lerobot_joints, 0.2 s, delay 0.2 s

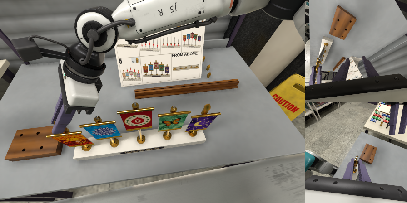R joints 105 7 -103 98 -58 40 -29, 335 191 231, -18 61 -77, 96 28 0, 17. L joints 84 93 -78 97 123 -68 -51, 462 411 263, 42 -53 -74, 78 62 0, 51. Torso joints 355. Base. Head -10 55. Camera 141 -12 553, 56 -10 -82, -17 -99 0
{"right_j1.pos": 104.8, "right_j2.pos": 7.0, "right_j3.pos": -103.4, "right_j4.pos": 98.0, "right_j5.pos": -57.9, "right_j6.pos": 40.0, "right_j7.pos": -29.1, "right_grip.pos": 13, "left_j1.pos": 84.0, "left_j2.pos": 92.7, "left_j3.pos": -77.9, "left_j4.pos": 97.3, "left_j5.pos": 123.1, "left_j6.pos": -67.9, "left_j7.pos": -51.4, "left_grip.pos": 40, "t1.pos": 354.7, "forward.pos": 0.0, "left.pos": 0.0, "turn_left.pos": 0.0, "pan.pos": -9.9, "tilt.pos": 55.0}

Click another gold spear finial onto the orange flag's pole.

{"right_j1.pos": 104.6, "right_j2.pos": 7.0, "right_j3.pos": -103.6, "right_j4.pos": 98.1, "right_j5.pos": -58.1, "right_j6.pos": 39.8, "right_j7.pos": -29.0, "right_grip.pos": 1, "left_j1.pos": 84.0, "left_j2.pos": 92.7, "left_j3.pos": -77.9, "left_j4.pos": 97.3, "left_j5.pos": 123.1, "left_j6.pos": -67.9, "left_j7.pos": -51.4, "left_grip.pos": 40, "t1.pos": 354.7, "forward.pos": -0.1, "left.pos": 0.0, "turn_left.pos": 0.0, "pan.pos": -9.8, "tilt.pos": 55.0}
